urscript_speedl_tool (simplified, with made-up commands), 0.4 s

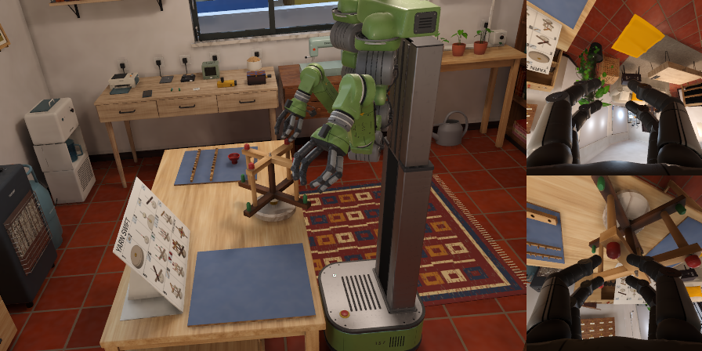R 26 745 1615, -48 84 -25, 41 -4 -91, 35, tips 18 -25 146, 18 26 147, -18 25 147, -18 -25 146. L 70 559 937, -52 69 -49, 69 0 -72, 37, tips 18 26 146, 18 -26 147, -18 -26 146, -18 26 146. Base. Camera 1032, -4 50 87, 100 7 0

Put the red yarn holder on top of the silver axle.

right: speedl(in_tool([-0.004, -0.001, -0.008, 0.00, 0.00, 0.00]), a=5)
right: rq_move(185)
right: set_thumb([0.000, 0.000, 0.000])
right: set_index([0.000, 0.000, 0.000])
right: set_middle([0.000, 0.000, 0.000])
right: set_ring([0.000, 0.000, 0.000])
left: speedl(in_tool([0.000, 0.000, 0.000, 0.00, 0.00, 0.00]), a=5)
left: rq_move(181)
left: set_thumb([0.000, 0.000, 0.000])
left: set_index([0.000, 0.000, 0.000])
left: set_middle([0.000, 0.000, 0.000])
left: set_ring([0.000, 0.000, 0.000])
set_base([0.000, 0.000, 0.000])
